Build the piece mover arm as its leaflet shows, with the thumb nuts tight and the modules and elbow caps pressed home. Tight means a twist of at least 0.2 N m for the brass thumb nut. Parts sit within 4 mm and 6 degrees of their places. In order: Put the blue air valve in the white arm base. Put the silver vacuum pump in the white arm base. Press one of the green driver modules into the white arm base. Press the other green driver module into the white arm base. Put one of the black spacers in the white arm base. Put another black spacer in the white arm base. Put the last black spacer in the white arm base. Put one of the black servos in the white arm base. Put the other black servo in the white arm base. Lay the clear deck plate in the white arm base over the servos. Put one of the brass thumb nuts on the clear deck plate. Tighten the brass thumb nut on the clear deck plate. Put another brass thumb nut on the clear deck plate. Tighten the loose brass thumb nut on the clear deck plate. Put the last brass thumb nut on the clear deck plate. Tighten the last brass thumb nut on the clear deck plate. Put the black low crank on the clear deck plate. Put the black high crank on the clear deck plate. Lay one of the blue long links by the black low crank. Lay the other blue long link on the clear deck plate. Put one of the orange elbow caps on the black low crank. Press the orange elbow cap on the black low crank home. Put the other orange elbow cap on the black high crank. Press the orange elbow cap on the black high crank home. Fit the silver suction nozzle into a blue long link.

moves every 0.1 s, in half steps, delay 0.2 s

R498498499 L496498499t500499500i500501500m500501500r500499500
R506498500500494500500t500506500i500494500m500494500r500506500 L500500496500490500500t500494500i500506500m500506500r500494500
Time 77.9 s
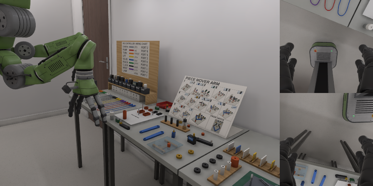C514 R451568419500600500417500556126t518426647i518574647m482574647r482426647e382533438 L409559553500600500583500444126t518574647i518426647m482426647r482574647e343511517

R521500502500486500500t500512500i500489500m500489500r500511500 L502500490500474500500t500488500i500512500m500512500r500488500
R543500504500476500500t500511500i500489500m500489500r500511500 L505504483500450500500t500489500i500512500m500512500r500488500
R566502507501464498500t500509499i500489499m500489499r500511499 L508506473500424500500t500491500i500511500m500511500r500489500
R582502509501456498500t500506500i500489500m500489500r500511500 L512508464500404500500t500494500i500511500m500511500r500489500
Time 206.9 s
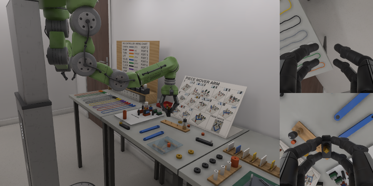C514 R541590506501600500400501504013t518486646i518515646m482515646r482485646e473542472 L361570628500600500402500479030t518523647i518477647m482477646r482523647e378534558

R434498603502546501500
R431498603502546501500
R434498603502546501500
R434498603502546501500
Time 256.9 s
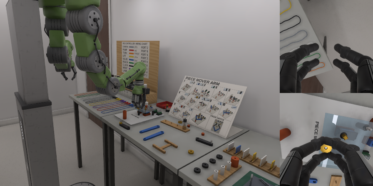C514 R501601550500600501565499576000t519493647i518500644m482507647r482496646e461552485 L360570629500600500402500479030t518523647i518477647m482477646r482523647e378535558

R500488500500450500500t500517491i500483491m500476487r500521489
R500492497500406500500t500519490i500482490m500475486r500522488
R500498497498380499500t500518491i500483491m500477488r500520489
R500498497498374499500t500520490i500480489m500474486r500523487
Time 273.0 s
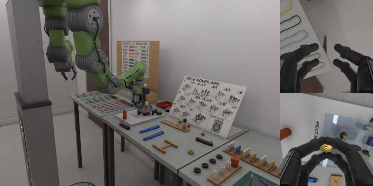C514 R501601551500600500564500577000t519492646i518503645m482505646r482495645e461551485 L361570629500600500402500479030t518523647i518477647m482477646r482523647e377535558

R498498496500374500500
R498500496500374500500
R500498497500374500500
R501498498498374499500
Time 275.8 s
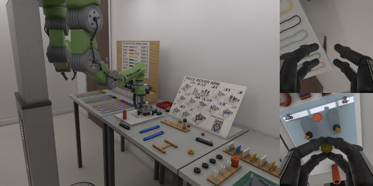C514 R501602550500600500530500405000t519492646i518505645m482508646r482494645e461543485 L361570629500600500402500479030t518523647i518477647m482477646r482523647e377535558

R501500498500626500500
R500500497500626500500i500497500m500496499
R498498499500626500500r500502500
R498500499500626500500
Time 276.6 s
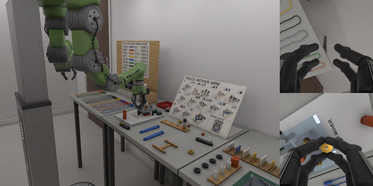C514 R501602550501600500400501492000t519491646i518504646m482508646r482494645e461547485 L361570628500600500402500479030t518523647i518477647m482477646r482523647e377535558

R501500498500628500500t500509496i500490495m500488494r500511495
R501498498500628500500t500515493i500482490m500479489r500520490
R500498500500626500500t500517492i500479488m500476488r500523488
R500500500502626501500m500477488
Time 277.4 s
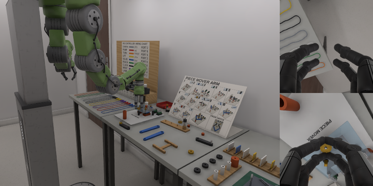C514 R501602550500600500514500599000t519493646i518503645m482505646r482495645e461551485 L361570629500600500402500479030t518523647i518477647m482477646r482523647e377535558

R498500499500532500500
hold
hold
R500492497
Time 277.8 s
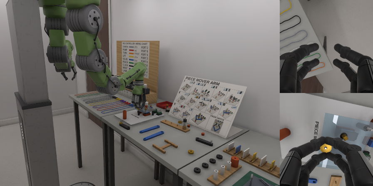C514 R501602551500600500565500576000t519493646i518503645m482505646r482495646e461551486 L361570629500600500402500479030t518523647i518477647m482477646r482523647e377535558

R500486497502490501500
R498486499502450501500t500513494i500483491m500481490r500519490
R500494497500406500500t500511494i500485492m500483491r500516491
R500498497500384500500t500513494i500483491m500481490r500519490
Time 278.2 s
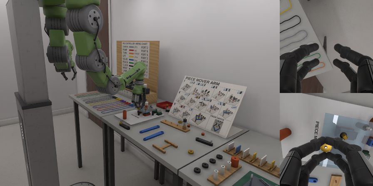C514 R501601551500600500564500577000t519493646i518503645m482505646r482495646e461551486 L361570629500600500402500479030t518523647i518477647m482477646r482523647e377535558

R500498497501378498500t500515492i500480489m500479488r500521488
R500500497501376498500t500516492i500479488m500478487r500522487
R500500497500376500500
R501498498498376499500
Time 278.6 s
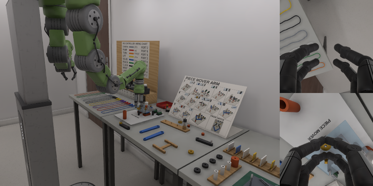C514 R501600551500600500495500600000t519493646i518503645m482505646r482495646e461550485 L361570629500600500402500479030t518523647i518477647m482477646r482523647e377535558

R500498497498378499500t500509495i500488493m500487493r500513493
R500500497500378500500t500501499i500498499m500497499r500503499
R500500497500378500500t500500499i500500499m500498499r500501499
R500500497500376500500m500498499
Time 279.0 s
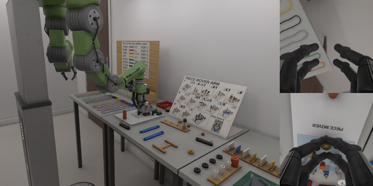C514 R501600551500600500420500559000t519493646i518504645m482506646r482495645e461549485 L361570629500600500402500479030t518523647i518477647m482477646r482523647e377535558

R500498497500376500500i500499499
R500498497500376500500
R500498497500376500500i500498500
R500498497501378498500
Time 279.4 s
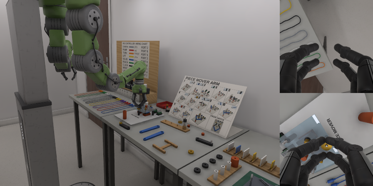C514 R501600551500600500403500476000t519492646i518505645m482507646r482494646e461547485 L361570629500600500402500479030t518523647i518477647m482477646r482523647e377535558

R500500497501386498500
R500508497500424500500t500502499
R500512500500476500500i500497499
R500510497500540500500r500503499
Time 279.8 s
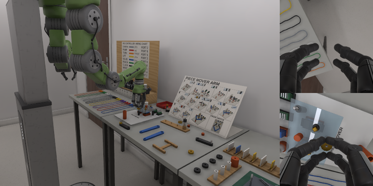C514 R501600550501600500454500411000t519492646i518505646m482507646r482494646e461545485 L361570629500600500402500479030t518523647i518477647m482477646r482523647e377535558

R500502497502586501500
R500500497502608501500
R500500497500614500500
R498500499500614500500r500503499
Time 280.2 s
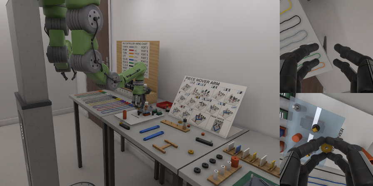C514 R501602550500600500441500420000t519491646i518504645m482507646r482494646e461546485 L361570629500600500402500479030t518523647i518477647m482477646r482523647e377535558

R498500499500614500500m500496498
R498500499500612500500
R498500499500614500500
R500498500500614500500
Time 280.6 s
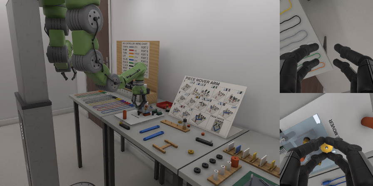C514 R501602550500600500401500487000t519491646i518504645m482507646r482494646e461548485 L361570629500600500402500479030t518523647i518477647m482477646r482523647e377535558

R500498500502614501500
R500498500502612501500
R501500498500612500500
R501500498500614500500i500501500
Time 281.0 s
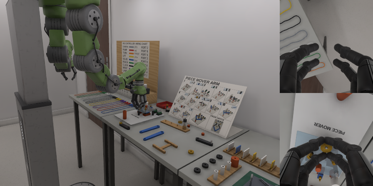C514 R501602550500600500422500563000t519491646i518503645m482507646r482494646e461549485 L361570629500600500402500479030t518523647i518477647m482477646r482523647e377535558

R501500498500614500500t500509497i500491496m500488495r500512495
R501498498500612500500t500515493i500482490m500479489r500520489
R500500497500612500500t500517492i500480488m500477487r500522487
R498500496501614498500i500480488r500521488
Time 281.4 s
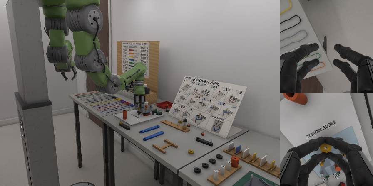C514 R501602551500600500492500600000t519491646i518504645m482507646r482495645e461550485 L360570629500600500402500479030t518523647i518477647m482477646r482523647e377535558

R500498497501606498500
R498500496502568501500i500480489m500477488
hold
R498500499500506500500
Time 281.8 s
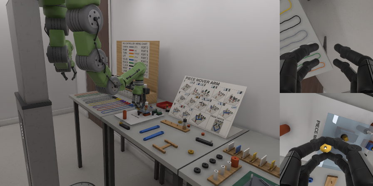C514 R501602551501600500565499576000t519493645i518503644m482506645r482496645e461551485 L361570629500600500402500479030t518523647i518477647m482477646r482523647e377535558

hold
hold
R498480499
R500458497500494500500
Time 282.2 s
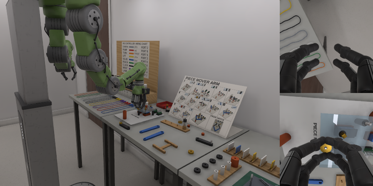C514 R501602550500600500574500567000t519493645i518503645m482506646r482496645e461552485 L361570629500600500402500479030t518523647i518477647m482477646r482523647e377535558

R500438497500472500500t499508495i500489493m500486492r500512493
R498436496500444500500t499494500i500506500m500504499r500494500
R496458495500414500500t500485501i500518502m500516501r500482502
R496486495500390500500t500484502i500519503m500517502r500482502
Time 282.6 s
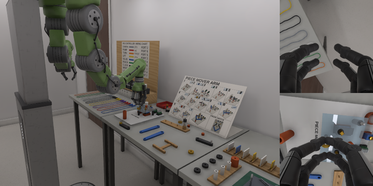C514 R501595551500600500568500573000t519493645i518504645m482506646r482496645e462550486 L361570629500600500402500479030t518523647i518477647m482477646r482523647e377535558

R496502495499380502500i500515502m500514502
R498506496498378499500
R496506495498378499500t500499500
R496506495500376500500
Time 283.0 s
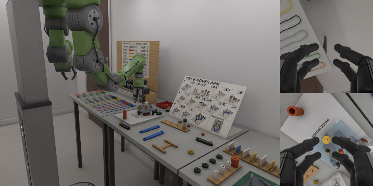C514 R500590550500600501504499600027t519478647i518521647m482521647r482479647e461547486 L360570629500600500402500479030t518523647i518477647m482477646r482523647e377535558

R496504495500378500500
R496504495500378500500
R496504495500378500500
R496504495500378500500
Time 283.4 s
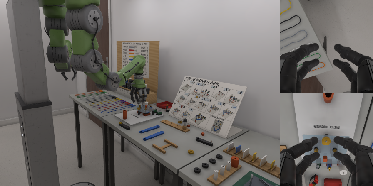C514 R500591550500600500426500567030t518477647i518523647m482523647r482477647e461546485 L361570629500600500402500479030t518523647i518477647m482477646r482523647e377535558

R496506495500378500500
R495506496500378500500
R496506495501376498500
R496504495501376498500
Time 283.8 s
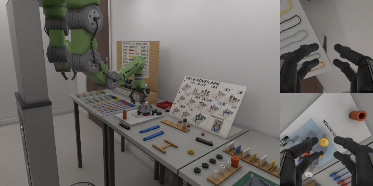C514 R499592549500600500401500487030t518477647i518523647m482523647r482477647e460544484 L361570629500600500402500479030t518523647i518477647m482477646r482523647e377535558

R495504494500378500500
R496504495500380500500
R496506495500378500500
R498504496500378500500
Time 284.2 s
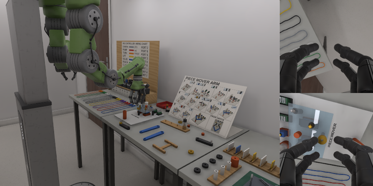C514 R498594548500600500447500415030t518477647i518523647m482523647r482477647e459542483 L361570629500600500402500479030t518523647i518477647m482477646r482523647e377535558

R496504495500384500500
R496506495500396500500
R498514496501422498500
R498522496502454501500
